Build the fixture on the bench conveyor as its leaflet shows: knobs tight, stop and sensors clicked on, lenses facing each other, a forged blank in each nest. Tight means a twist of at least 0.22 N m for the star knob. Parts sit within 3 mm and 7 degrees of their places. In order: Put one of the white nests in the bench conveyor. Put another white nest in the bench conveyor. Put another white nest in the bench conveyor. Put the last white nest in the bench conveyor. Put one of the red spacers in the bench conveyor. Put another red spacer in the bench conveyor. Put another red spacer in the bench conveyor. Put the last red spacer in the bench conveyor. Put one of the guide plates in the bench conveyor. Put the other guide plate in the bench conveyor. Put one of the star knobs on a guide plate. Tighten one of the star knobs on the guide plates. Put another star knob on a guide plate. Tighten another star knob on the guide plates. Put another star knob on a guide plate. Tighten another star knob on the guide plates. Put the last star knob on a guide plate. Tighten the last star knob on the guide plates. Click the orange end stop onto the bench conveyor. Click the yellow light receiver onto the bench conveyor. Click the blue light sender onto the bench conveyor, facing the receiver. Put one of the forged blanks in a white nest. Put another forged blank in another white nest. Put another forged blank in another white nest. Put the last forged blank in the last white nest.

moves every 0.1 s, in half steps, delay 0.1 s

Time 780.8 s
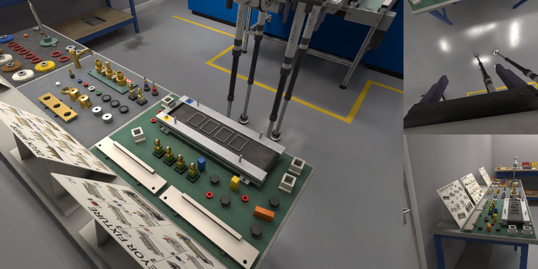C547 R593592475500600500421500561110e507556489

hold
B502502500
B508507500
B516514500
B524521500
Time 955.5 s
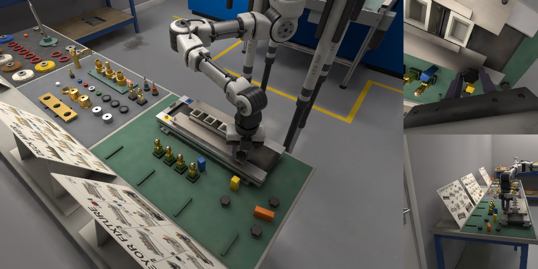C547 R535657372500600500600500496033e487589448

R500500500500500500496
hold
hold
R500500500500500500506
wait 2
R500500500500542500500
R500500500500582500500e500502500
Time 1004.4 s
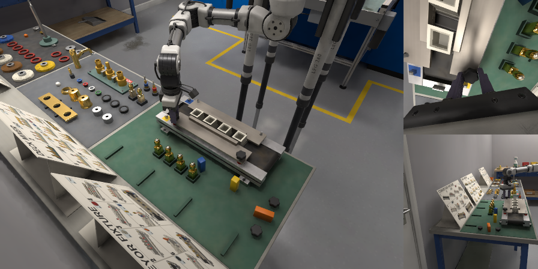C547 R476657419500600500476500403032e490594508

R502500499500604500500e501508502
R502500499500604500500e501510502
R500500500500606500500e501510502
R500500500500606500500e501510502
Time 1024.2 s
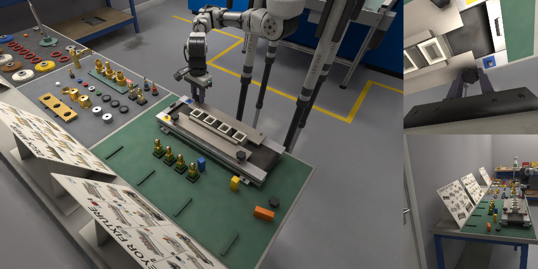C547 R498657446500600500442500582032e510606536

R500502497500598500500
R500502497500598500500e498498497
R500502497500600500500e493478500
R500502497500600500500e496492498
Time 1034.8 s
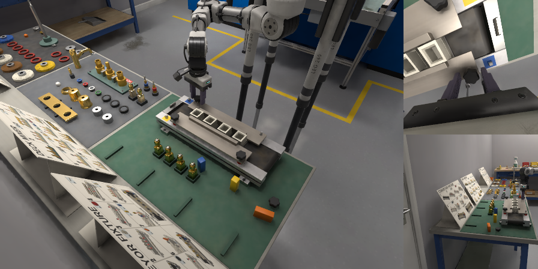C547 R498657446500600500425500566046e509600536

R500500500500392500500e497482500
R500500500500392500500e498484501
R500500500500390500500e498484497
R500500500500390500500e498484497
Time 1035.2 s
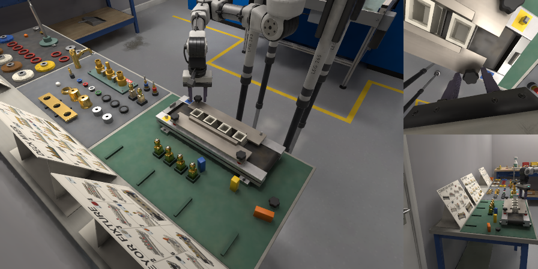C547 R498656446500600500400500491046e508596536

R500500500500392500500e498484497
R500500500500392500500e498486501
R500500500500390500500e498486497
R500500500500390500500e499488498
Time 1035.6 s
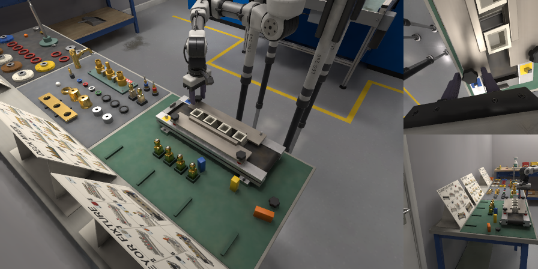C547 R498657446500600500446500416046e507592535

R500500500500392500500e498484497
R500500500500392500500e498486497
R500500500500392500500e498488501
R500498500500392500500e499488498
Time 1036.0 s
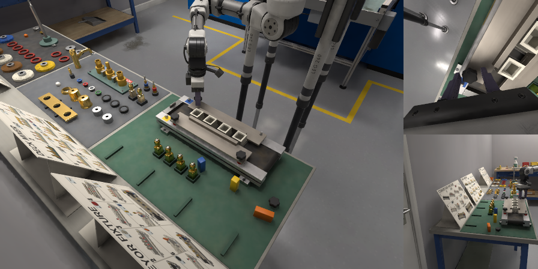C547 R498656446500600500513500401046e507589535

R500500500500390500500e499488498
R500500500500398500500e500488500
R501500502500436500500e501494502
R500498500
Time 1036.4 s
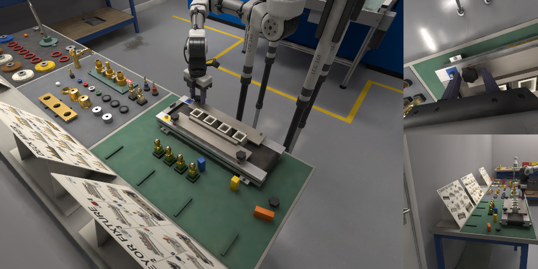C547 R498657446500600500577500436046e507587535

hold
R500502500499500498460
R500500500500500500460
R500500500500500500460
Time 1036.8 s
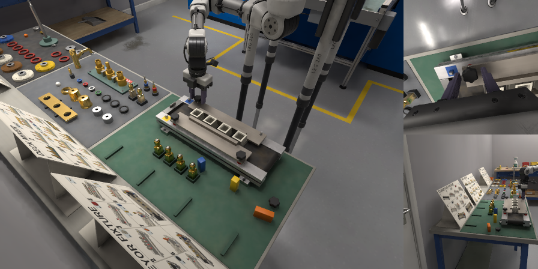C547 R498656446500600500580500439046e507587535

hold
hold
R500500500500500500465
R502500499500508500500
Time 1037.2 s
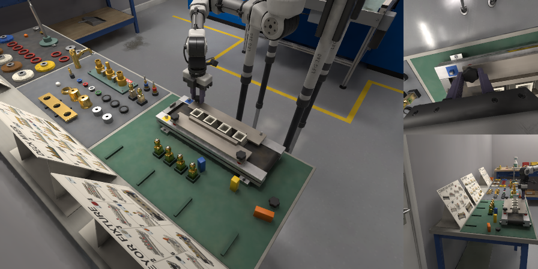C547 R498656446500600500580500439032e507587535

R502500499500546500500
R502500499500584500500
R502502499500604500500e500510503
R502502499500610500500e500508500
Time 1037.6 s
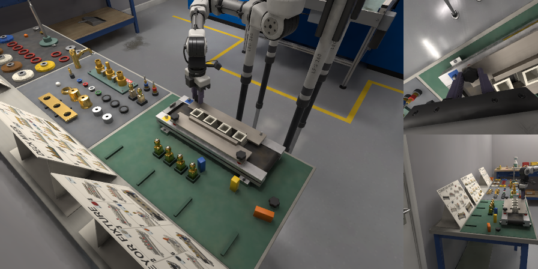C547 R498656446500600500549500413032e507588535

R502502499500610500500e500508500
R503502498500610500500
R502502496500610500500
R502502496500610500500
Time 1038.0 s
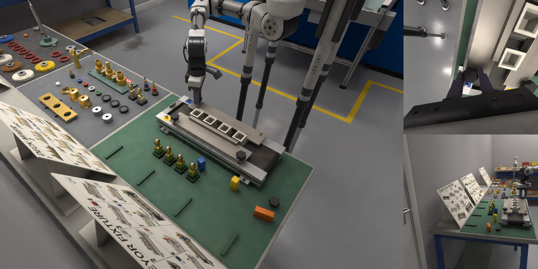C547 R498656446500600500471500404032e508590536

R502502496500610500500
R504502495500610500500e499514498
R502502493500610500500e498512497
R502502493500610500500e498514497
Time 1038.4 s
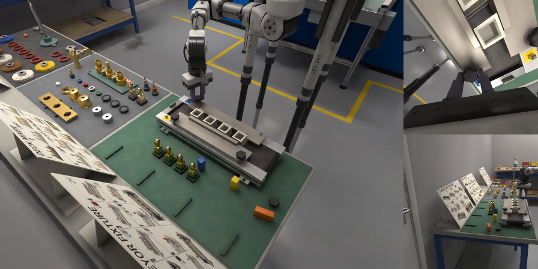C547 R498656447500600500411500455032e508594536

R501502494500610500500e499518498
R500502493498610501500e500520497
R500502493498612501500e500520497
R498502494498612501500e500520497
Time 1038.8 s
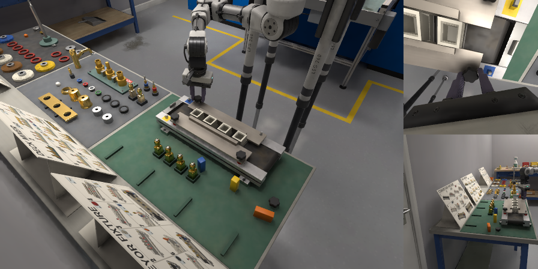C547 R498656446500600501406500533032e508597536

R498504494498610501500e502522499
R498504494498610501500e502522496
R495504494498610501500e502522496
R495504494500610503500
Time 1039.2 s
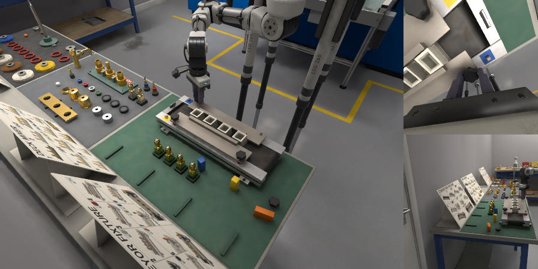C547 R499657446501600500459500591032e509601536

R495504494500610503500
R494504495500610500500e501524494
R495502496500612500500e502522496
R495502496501612502500e502524496
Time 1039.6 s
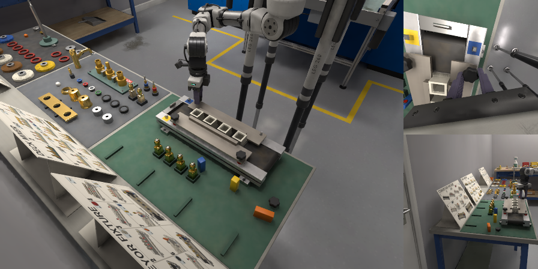C547 R498657446501600500537500593032e510606535

R496502498501610502500e502524493
R496502498501602502500e502524493
R496502498500566500500e502516496
R497502500500526500500
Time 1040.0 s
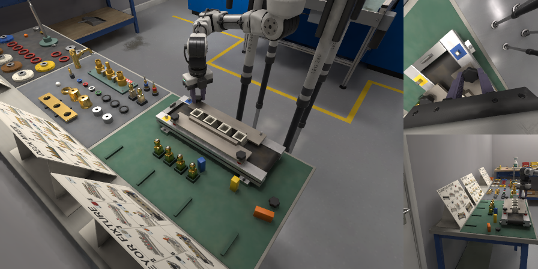C547 R498657446500600500590500543032e510611534

hold
hold
R497502500500502500515
R497502500500502500514
hold
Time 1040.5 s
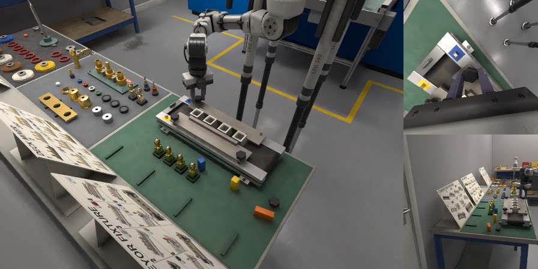C547 R498657446500600500592500539032e511612534

hold
R500500500500492500500
R500500500500454500500
R500500500500414500500
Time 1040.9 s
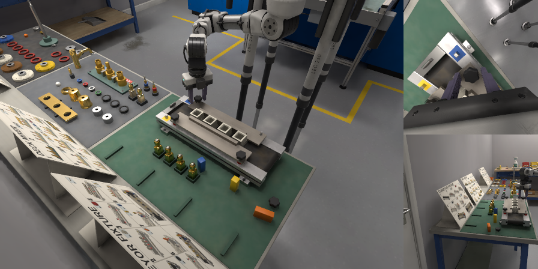C547 R498657446500600500592500540046e511612534

R500500500500396500500e492472503
R500500500500392500500e492470503
R500500500500392500500e497474502
R500500500500392500500e497478502
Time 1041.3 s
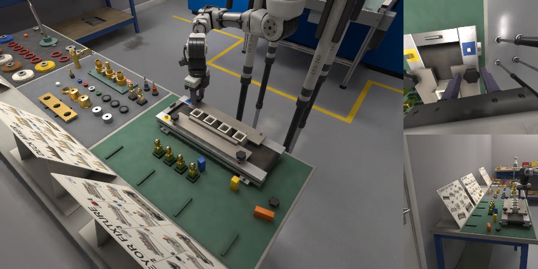C547 R498657446500600500544500590046e509607535

R500500500500392500500e497478502
R500500500500390500500e497480502
R500500500500390500500e498478501
R500502500500392500500e497480500
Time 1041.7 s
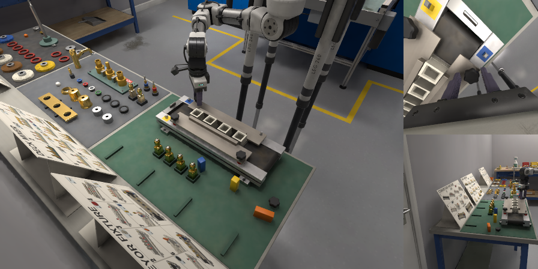C547 R498657445500600500456500590046e509601535

R498500501500392500500e498480501
R500500500500390500500e497482500
R500500500500390500500e497482500
R500500500500392500500e497482500
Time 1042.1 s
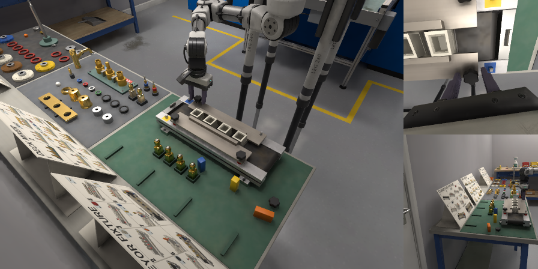C547 R498657446500600500408500540046e508598536

R500500500500392500500e497482500
R500500500500392500500e498484501
R500500500500392500500e498484497
R500500500500390500500e498484497
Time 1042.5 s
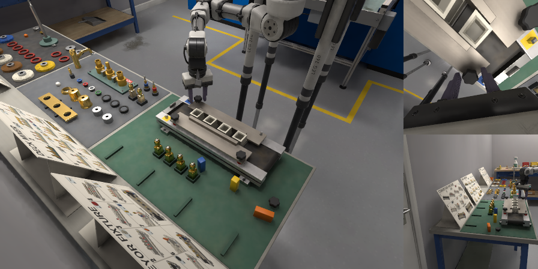C547 R498657446500600500407500462046e508594536

R500500500500390500500e499488498
R500500500500392500500e499486498
R500500500500392500500e498484501
R500500500500392500500e498486501
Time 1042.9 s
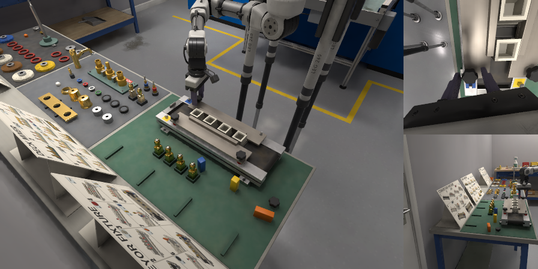C547 R498657446500600500463500407046e507591535

R500498500500390500500e499488498
R500498500500390500500e499486498
R500502500500392500500e499488498
R500502500500400500500e500492500
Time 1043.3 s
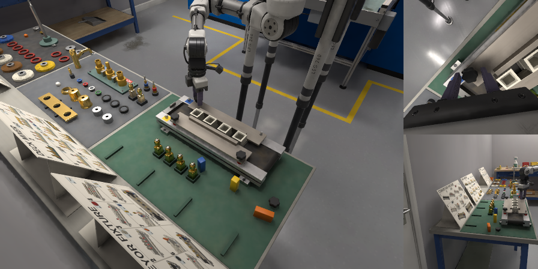C547 R498657446500600500542500409046e507588535

R500500500500436500500e500494500
R500498500500476500500
hold
R500502500500500500460
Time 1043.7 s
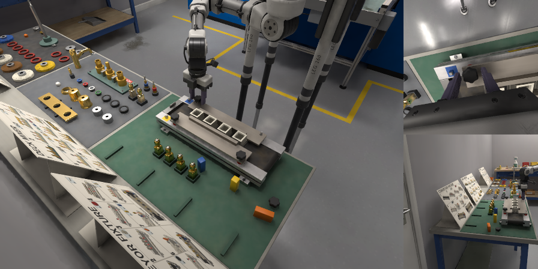C547 R498657446500600500580500439046e507586535

R500500500500500500460
R500500500500500500460
hold
hold
hold
